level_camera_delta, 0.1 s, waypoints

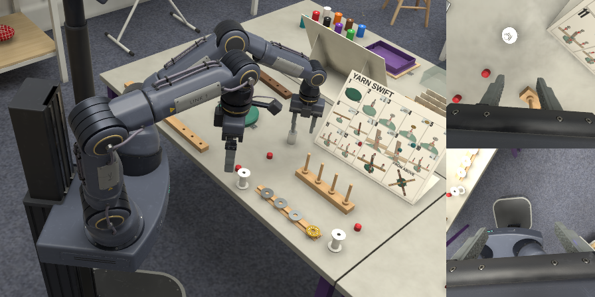R 75 821 931, 0 100 0, -8 0 -100, 110. L 353 1131 1419, 0 100 0, 98 0 -21, 52. Base. Camera 1260, 5 66 75, 100 -7 0

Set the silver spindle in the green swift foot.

R500500500 L488496547500481500500 B500500500
